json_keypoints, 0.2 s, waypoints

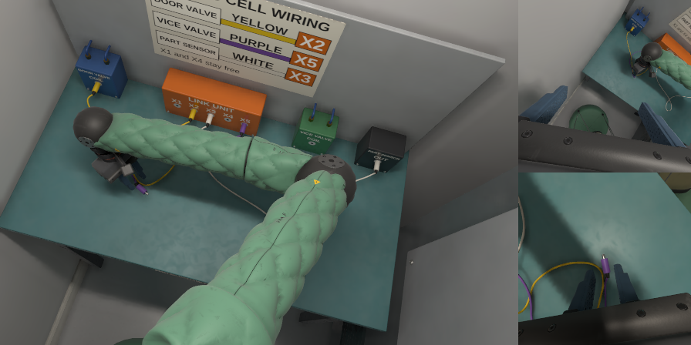R 543 -359 63, -34 -13 -93, -37 93 0, 30. L 467 -29 528, 36 -24 -90, -36 -93 11, 110. Camera 132 -349 1106, 25 -27 -93, -49 -87 12
{"right": {"points": [583.6, -342.5, 174.9, 552.4, -381.7, 63.1, 534.1, -335.6, 63.1]}, "left": {"points": [423.9, 0.6, 635.8, 443.4, -88.9, 534.7, 490.1, 31.6, 520.6]}}

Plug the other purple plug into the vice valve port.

{"right": {"points": [562.8, -351.1, 156.8, 530.6, -387.5, 45.0, 514.4, -347.6, 45.0]}, "left": {"points": [423.2, 0.0, 636.1, 442.8, -89.5, 534.9, 489.3, 31.0, 520.8]}}
